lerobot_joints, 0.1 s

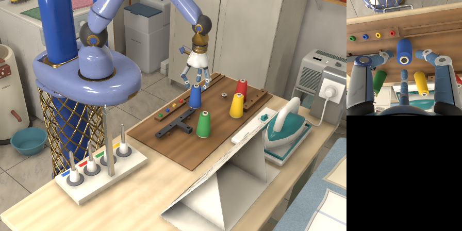R joints -44 26 -23 110 13 47 -38, 446 185 117, 0 0 -100, 61 79 0, 56, tips 0 -36 146, 31 18 146, -31 18 147. Torso joints 594. Base. Camera 1142 -930 916, -47 65 -59, 79 61 4
{"j1.pos": -44.4, "j2.pos": 25.6, "j3.pos": -23.0, "j4.pos": 109.9, "j5.pos": 13.1, "j6.pos": 47.2, "j7.pos": -37.8, "grip.pos": 39, "thumb_x.pos": 0.0, "thumb_y.pos": -36.1, "thumb_z.pos": 146.4, "index_x.pos": 31.3, "index_y.pos": 17.8, "index_z.pos": 146.3, "middle_x.pos": -30.9, "middle_y.pos": 18.0, "middle_z.pos": 146.7, "t1.pos": 593.8, "forward.pos": 0.0, "left.pos": 0.0, "turn_left.pos": 0.0}

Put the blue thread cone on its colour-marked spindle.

{"j1.pos": -43.5, "j2.pos": 27.7, "j3.pos": -21.8, "j4.pos": 111.0, "j5.pos": 14.3, "j6.pos": 43.9, "j7.pos": -38.8, "grip.pos": 39, "thumb_x.pos": 0.0, "thumb_y.pos": -35.6, "thumb_z.pos": 146.3, "index_x.pos": 31.4, "index_y.pos": 17.7, "index_z.pos": 146.3, "middle_x.pos": -31.0, "middle_y.pos": 18.1, "middle_z.pos": 146.6, "t1.pos": 593.8, "forward.pos": -0.1, "left.pos": -0.2, "turn_left.pos": 0.0}
